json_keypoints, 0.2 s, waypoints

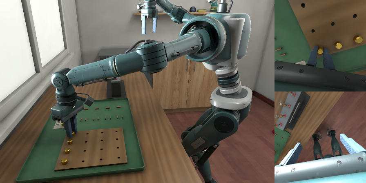R 417 -2 331, 0 0 -100, 0 -100 0, 110. L 363 655 25, 0 0 -100, -16 99 0, 17. Base. Camera -187 1048 442, 51 -77 -38, -84 -55 0
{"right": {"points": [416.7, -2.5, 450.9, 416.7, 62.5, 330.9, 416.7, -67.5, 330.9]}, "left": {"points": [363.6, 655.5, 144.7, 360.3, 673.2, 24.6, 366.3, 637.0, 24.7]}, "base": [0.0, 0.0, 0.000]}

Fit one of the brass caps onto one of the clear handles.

{"right": {"points": [416.6, -2.5, 450.9, 416.6, 62.5, 330.9, 416.6, -67.5, 330.9]}, "left": {"points": [364.0, 654.5, 159.7, 362.1, 669.0, 39.7, 367.1, 640.6, 39.7]}}
